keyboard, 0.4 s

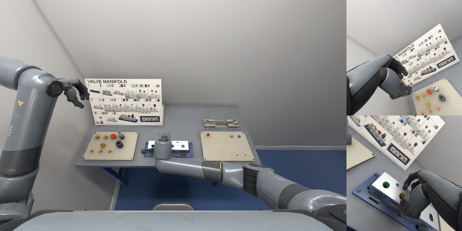R -59 696 328, 0 100 0, 0 0 100, 16, tips 18 24 107, 26 69 109, 6 44 75, -13 40 66. L -375 377 376, 0 100 -1, 11 -1 -99, 31, tips 17 -23 124, 26 -70 125, 6 -70 125, -13 -40 67. Base. Head 0 52. Camera 752, 0 78 62, 100 0 0

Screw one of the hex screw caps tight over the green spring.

R> d16 r24 w4 x1 L> a28 f89 w15 i1 q9
